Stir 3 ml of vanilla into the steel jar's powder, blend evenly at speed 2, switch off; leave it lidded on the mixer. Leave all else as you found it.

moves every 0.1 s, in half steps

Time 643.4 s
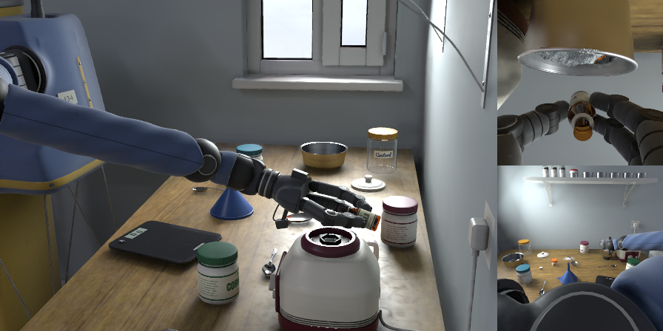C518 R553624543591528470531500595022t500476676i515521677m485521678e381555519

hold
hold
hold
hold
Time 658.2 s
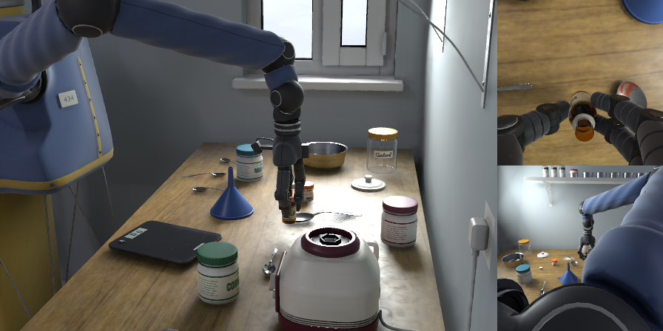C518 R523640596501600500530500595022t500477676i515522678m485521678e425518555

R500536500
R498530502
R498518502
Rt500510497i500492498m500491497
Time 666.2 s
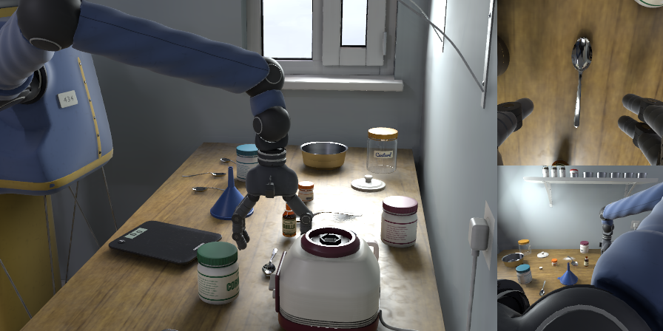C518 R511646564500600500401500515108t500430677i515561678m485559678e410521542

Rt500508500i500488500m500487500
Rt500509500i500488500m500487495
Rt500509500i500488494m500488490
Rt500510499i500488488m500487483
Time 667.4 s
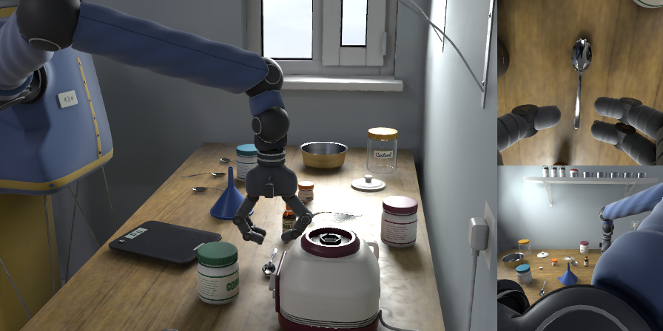C518 R511646564500600499401500515033t500468659i515524660m485523660e410521542

Rt500506500
Rt500506500
Rt500504499i500498499m500498499
R500500502t500503500i500499500m500500501
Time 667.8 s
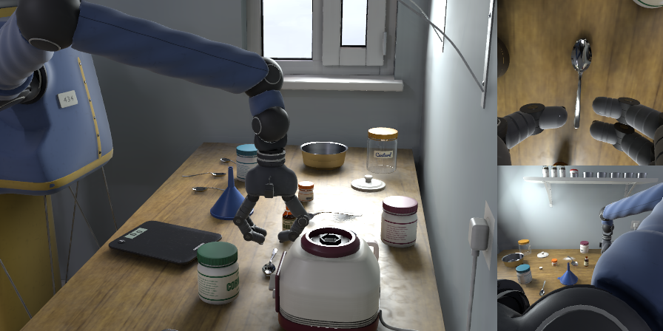C518 R511646564500600499401500515025t500475658i515523660m485522660e410521542

R500514502t500502499i500498499m500498499e506530491
R500528502t500501500i500501500m500501500e506548485
R498534502e506544487
R500528502
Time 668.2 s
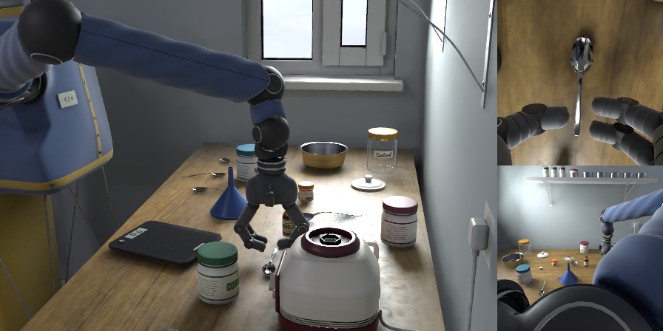C518 R511651564500600500401500515023t500476658i515522660m485522660e411528539

R499518504
R499512504
R497510504
R498510502
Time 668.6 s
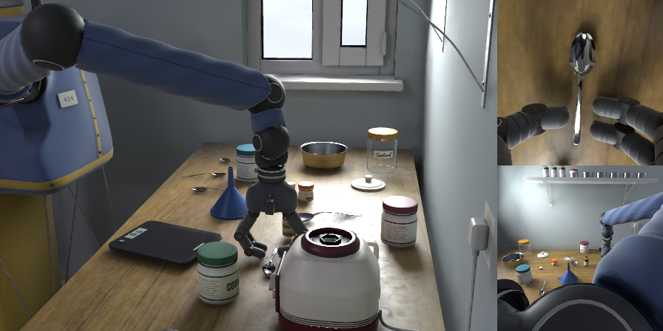C518 R511655564500600499401500515024t500476658i515523660m485522660e412530539

hold
hold
R500496502
hold
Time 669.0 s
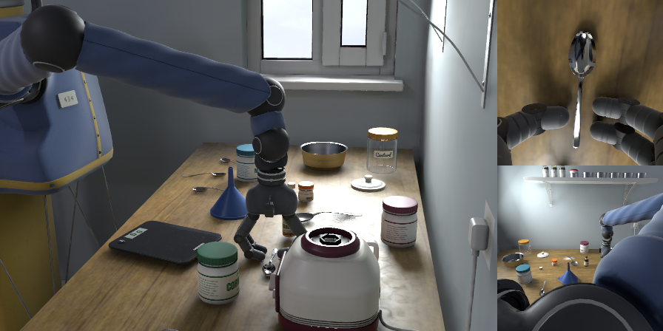C518 R511656564500600499401500515024t500476658i515523660m485522660e412531539

hold
hold
R498500502
hold
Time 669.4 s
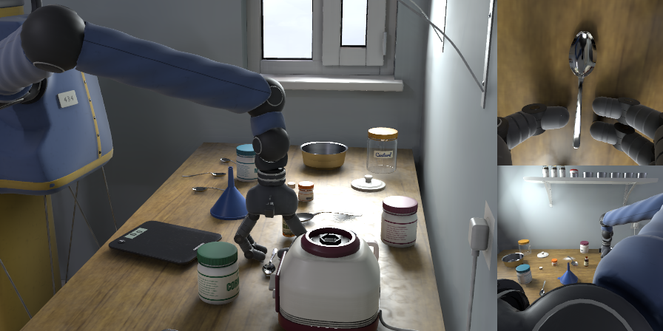C518 R511657564500600499401500515024t500476658i515523660m485522660e412531539

R500500502
Rt500499501
Rt500499501
Ri500500501m500500501
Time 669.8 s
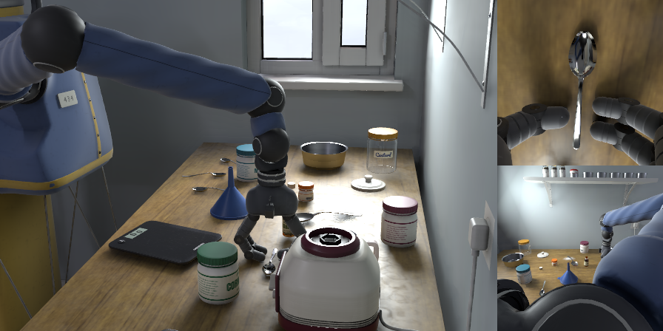C518 R511657564500600499401500515023t500477658i515523660m485523660e412531539

hold
hold
Rt500499501
hold
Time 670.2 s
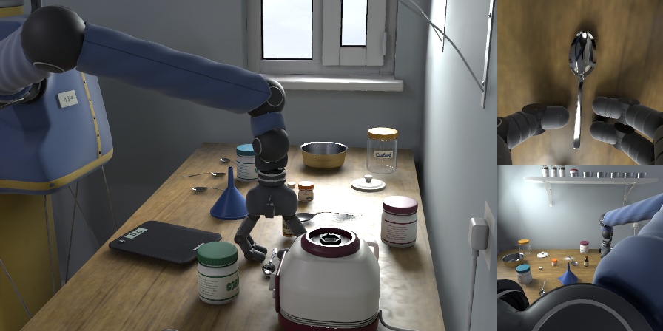C518 R511657564500600499401500515024t500476658i515523660m485522660e412531539

R498498502
R498496502t500502500i500497500m500498500
Rt500505500i500495500m500495500
Ri500495500m500495500
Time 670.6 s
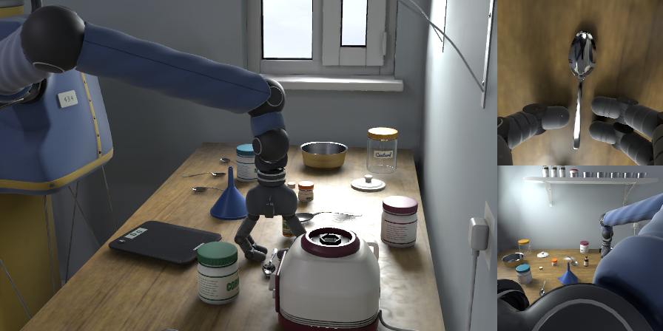C518 R511657564500600499401500515020t500478659i515520660m485521660e412531539

Rt500504500i500495500m500495500
Rt500503500i500495500m500495500
Rt500503500i500495500m500495500
Rt500503500i500495500m500495500
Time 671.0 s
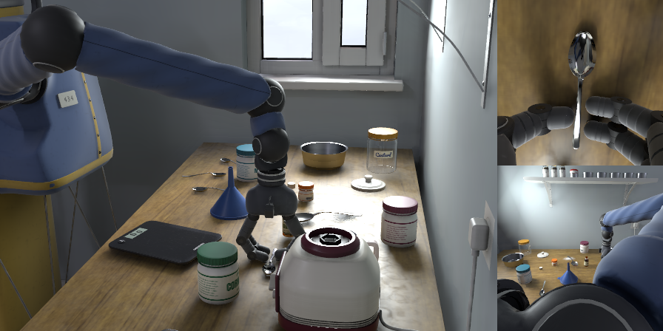C518 R511657564500600499401500515009t500483659i515515660m485515660e412531539

Rt500504500i500495500m500495500
Rt500504500i500495500m500495500
Rt500504500i500495500m500495500
Rt500500499i500499499m500499499
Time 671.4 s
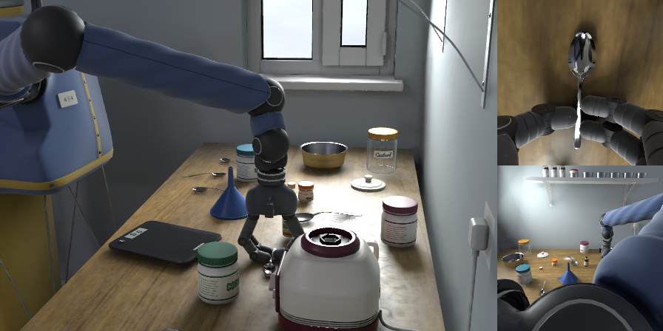C518 R511657564500600499401500515002t500486659i515510661m485510661e412531539

Rt500502498i500498498m500498498
R500492502
R500486502t500504498i500497499m500497499
R499480504
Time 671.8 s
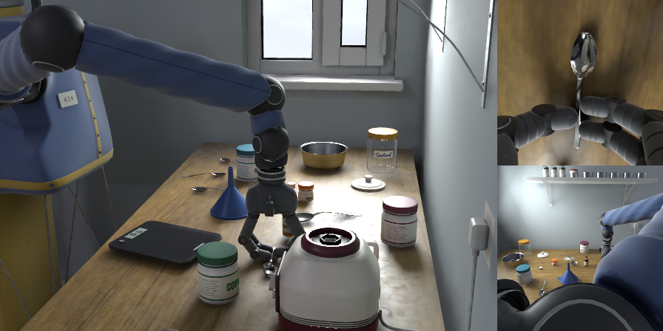C518 R511655564500600499401500515001t500486658i515509660m485509660e412530539

R497478504
R500472502t500504498i500498499m500497499
R500466502t500505498i500498499
R500458502i500497499m500496499
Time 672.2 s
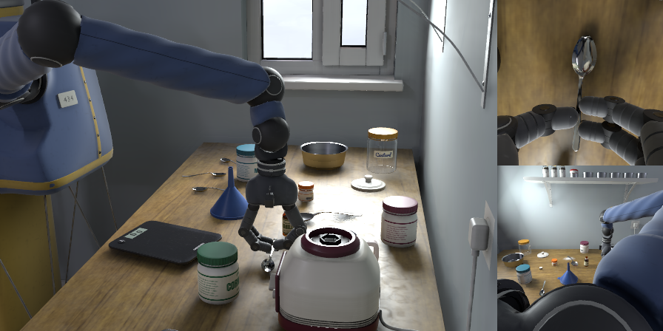C518 R511650564500600499401500515000t500487659i515508660m485509660e410528539

R498454502t500505497
R498468502t500505497
hold
R500496502
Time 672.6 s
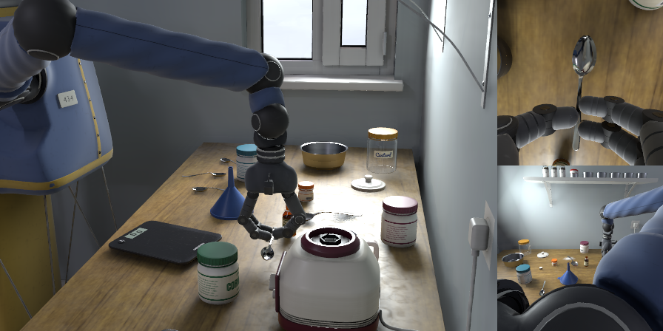C518 R511644564500600499401500515000t500487659i515508660m485509660e409525539

hold
hold
hold
hold
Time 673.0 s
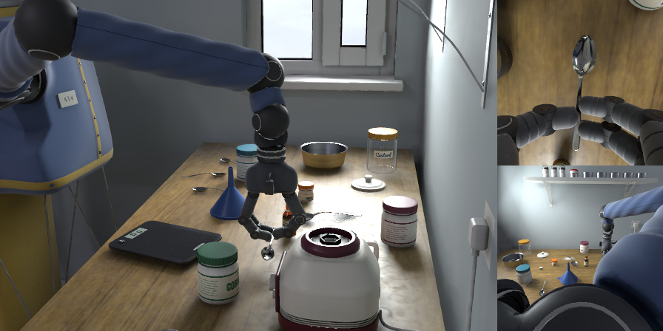C518 R511644564500600499401500515000t500487659i515508660m485509660e409525539

hold
hold
hold
hold
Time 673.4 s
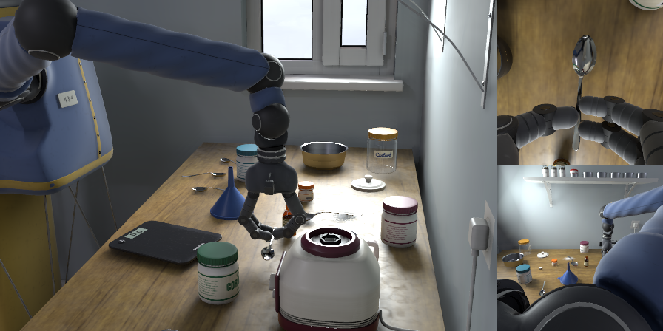C518 R511644564500600499401500515000t500487659i515508660m485509660e409525539

hold
hold
hold
R498474498506500499500e490494496
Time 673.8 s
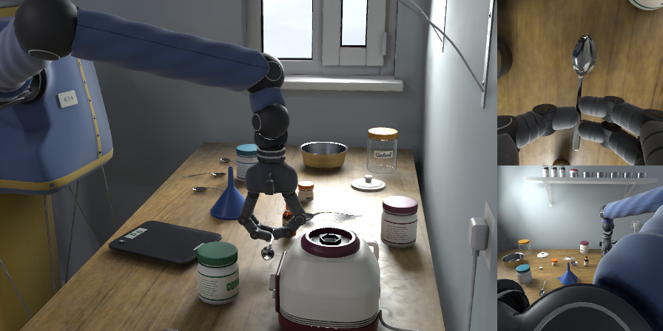C518 R511644564500600499401500515000t500487659i515508660m485509660e409525539

R497448493512500498500e477488490
R496424487519500497500t500506496e466488485
R497410483523502496500e462490482
R505402479525510494500e464488484
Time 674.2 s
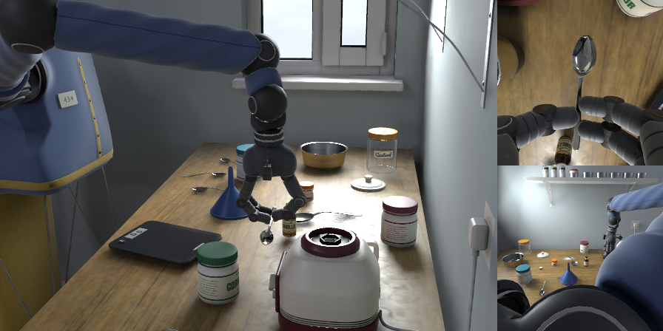C518 R511630562502599512401500516000t500487659i515508660m485509660e401521536

R512406476525518494500e468494485
R520422473519532493500e474506484
R527444470513544494500e480518483
R533458471509550495500
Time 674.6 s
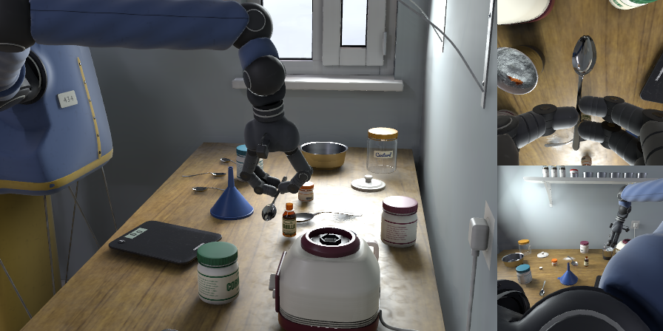C518 R515613556512596525407502538000t500487659i515508660m485509660e394521533

R535464471507552495500
R535466473507554493500
R535464473507554493500
R533466473505552495500
